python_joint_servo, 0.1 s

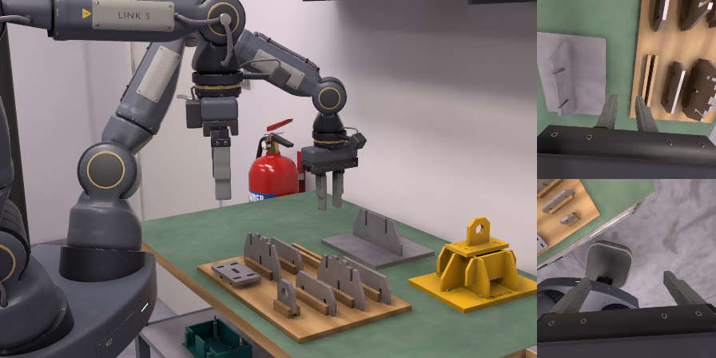R joints -36 13 -5 92 -16 86 14, 383 -100 307, 0 0 -100, 34 -94 0, 110. L joints 17 23 -3 91 -21 60 -57, 453 397 132, 0 0 -100, -72 -69 -1, 26. Torso joints 528. Base. Camera 704 -1080 575, -24 94 -25, 97 24 -2
right.servo_j([-0.622, 0.227, -0.084, 1.604, -0.281, 1.499, 0.239])
right.gripper.move(0.110)
left.servo_j([0.305, 0.393, -0.048, 1.595, -0.362, 1.053, -0.987])
left.gripper.move(0.026)
torso.move(0.528)
base.move(0.000, 0.000, 0.000)

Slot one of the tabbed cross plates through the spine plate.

left.servo_j([0.269, 0.335, -0.046, 1.707, -0.374, 1.023, -0.924])
